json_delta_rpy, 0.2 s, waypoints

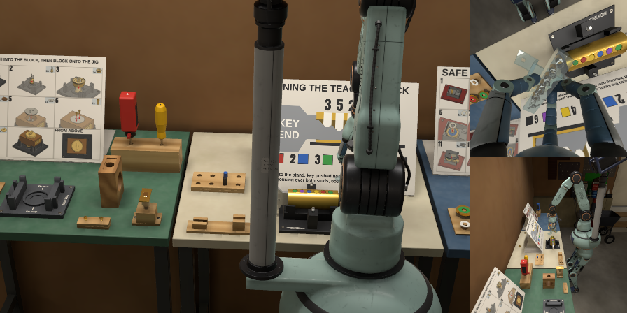R 328 -15 147, -4 -1 -100, 77 63 -3, 17, tips 0 -24 147, 7 11 142, -7 11 142. Base. Camera -1268 193 1163, 85 5 -53, 7 -100 1

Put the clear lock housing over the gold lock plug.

{"arm": {"position": {"x": 0.8, "y": 19.1, "z": 2.0}, "rotation": {"roll": 0.0, "pitch": 0.5, "yaw": -8.0}, "grip": 0.01, "thumb": {"thumb_x": 0.0, "thumb_y": 14.5, "thumb_z": -6.1}, "index": {"index_x": -1.3, "index_y": -7.6, "index_z": -2.1}, "middle": {"middle_x": 1.2, "middle_y": -7.1, "middle_z": -2.1}}}
